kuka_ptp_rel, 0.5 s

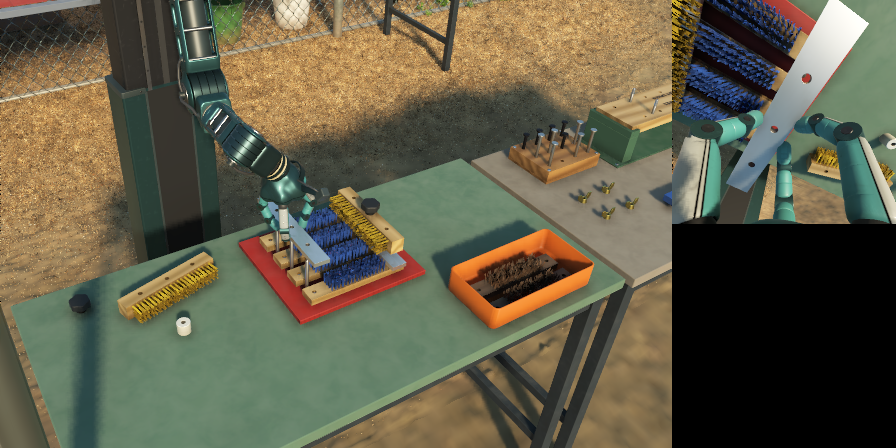R joints 11 13 88 45 -103 92, 452 12 135, 0 7 -100, -7 -100 -7, 37, tips 0 -36 153, 19 11 149, -19 11 149. Torso joints 835. Base. Camera 1438 -613 1044, -63 48 -61, 58 81 4

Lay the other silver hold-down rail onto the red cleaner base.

PTP_REL {A1 1.13, A2 0.03, A3 -2.25, A4 1.10, A5 0.99, A6 -2.30}
GRIP(21.9)
